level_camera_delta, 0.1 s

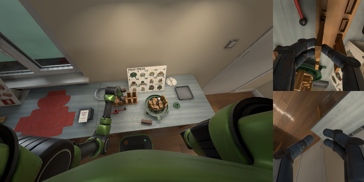R 684 636 119, 10 98 15, -83 0 56, 19, tips 0 -19 145, 12 18 146, -12 18 146. L -136 809 406, 26 96 -6, -9 9 99, 6, tips 0 12 144, 12 -11 146, -12 -11 146. Base. Head -6 59. Camera 950, 0 86 51, 100 0 0

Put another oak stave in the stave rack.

R500500500500500500501t500500500i500500500m500500500 L499507500498500500494t500483492i500516493m500515493 B500500500
